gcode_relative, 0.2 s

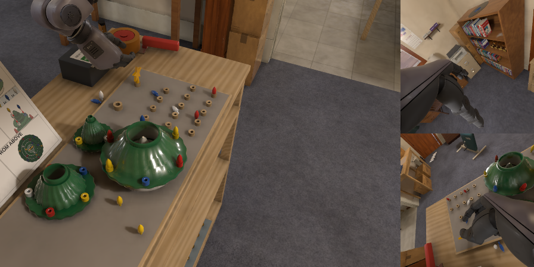R 95 -541 1047, -83 -18 -52, 15 83 -54, 8, tips 15 31 124, 22 63 125, 5 44 75, -11 40 66, -27 38 59. L 488 386 1466, 0 0 -100, -100 0 0, 96, tips 15 12 123, 26 -105 124, 5 -106 125, -16 -106 122, -40 -102 103. Base. Camera 702 97 1614, -60 -38 -71, -59 81 7

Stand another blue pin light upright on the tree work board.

T1 G91 G1 X-8.4 Y4.3 Z7.3 A-7.5 B4.5 C-10.8 S7.4
